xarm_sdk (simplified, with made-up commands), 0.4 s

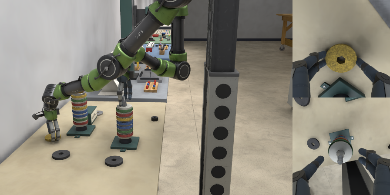R 304 43 218, 0 0 -100, -14 -99 0, 84, tips 0 -51 145, 12 50 147, -12 50 147. L 667 15 21, -1 0 -100, 60 -80 0, 69, tips 0 44 145, 12 -43 146, -12 -42 146. Base. Camera 82 1358 631, 9 -95 -29, -100 -9 -1
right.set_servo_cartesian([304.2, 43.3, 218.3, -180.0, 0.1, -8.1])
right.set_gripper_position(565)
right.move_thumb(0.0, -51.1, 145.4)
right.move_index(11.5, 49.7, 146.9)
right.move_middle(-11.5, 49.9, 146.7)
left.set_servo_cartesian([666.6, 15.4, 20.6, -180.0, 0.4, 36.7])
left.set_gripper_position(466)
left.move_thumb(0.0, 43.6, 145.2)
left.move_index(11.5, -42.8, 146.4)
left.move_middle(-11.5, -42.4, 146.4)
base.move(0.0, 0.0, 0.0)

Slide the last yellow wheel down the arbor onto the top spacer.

right.set_servo_cartesian([317.8, 13.6, 274.0, -179.9, 0.2, -13.2])
right.set_gripper_position(567)
right.move_thumb(0.0, -51.1, 145.3)
right.move_index(11.5, 49.5, 146.9)
right.move_middle(-11.5, 50.3, 146.7)
left.set_servo_cartesian([664.3, 20.9, 69.3, -179.9, 0.4, 36.7])
left.set_gripper_position(369)
left.move_thumb(0.0, 33.3, 144.3)
left.move_index(11.5, -33.2, 145.5)
left.move_middle(-11.5, -34.4, 146.0)
base.move(-0.2, 0.0, 0.0)
